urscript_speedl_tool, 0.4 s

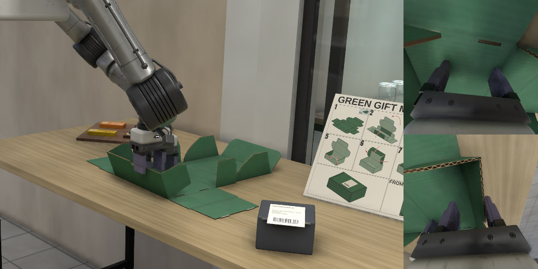R -117 461 1515, 0 100 0, -75 -1 -66, 51. L -101 518 1668, 0 100 0, 76 0 66, 80. Base. Camera 532, 1 24 97, 100 -4 0

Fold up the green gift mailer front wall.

speedl(in_tool([0.000, -0.025, 0.055, 0.01, 0.01, 0.00]), a=5) # right
rq_move(255) # right
speedl(in_tool([0.000, 0.000, 0.000, 0.00, 0.00, 0.00]), a=5) # left
rq_move(38) # left
set_base([0.000, 0.000, 0.000])
